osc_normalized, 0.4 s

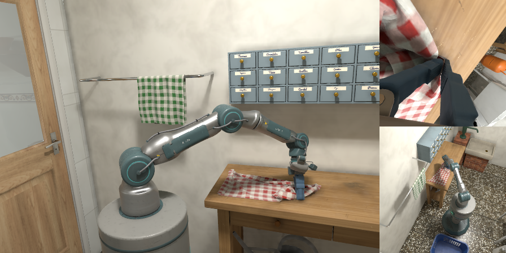R -117 -683 862, -30 18 -94, -78 51 35, 2. Camera -977 181 1509, 90 -37 -25, -40 -92 -7

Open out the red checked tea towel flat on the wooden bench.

[-0.068, -0.039, 0.105, -0.090, -0.052, -0.014, 0.99]
